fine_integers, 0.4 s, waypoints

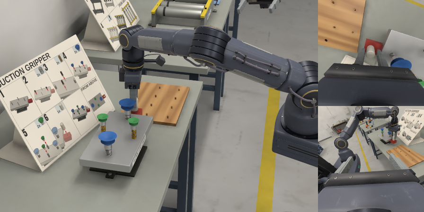R 394 -134 320, -13 95 -27, 98 8 -20, 110. L 572 362 111, 0 0 -100, -53 85 0, 35. Camera -351 1575 951, 49 -72 -49, -82 -57 1
39379,-13440,32047,-14110,-13162,-8449,11000,57166,36191,11073,-8676,30186,73,3456

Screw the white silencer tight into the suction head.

39379,-13444,32050,-14106,-13168,-8459,11000,57199,36119,11085,-11631,29191,70,3456
